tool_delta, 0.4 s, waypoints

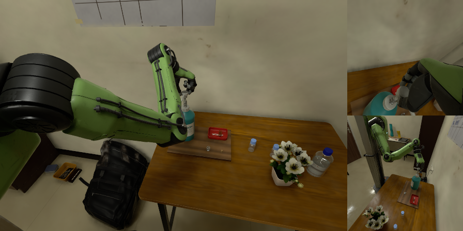R 21 440 717, 0 100 0, 91 0 41, 23, tips 15 27 124, 24 65 126, 6 66 125, -10 43 56. Base. Camera 729, -4 62 78, 100 6 0

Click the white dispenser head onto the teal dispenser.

R499501508500500500485t502526491i497485495m500488495r500500500 B500500500
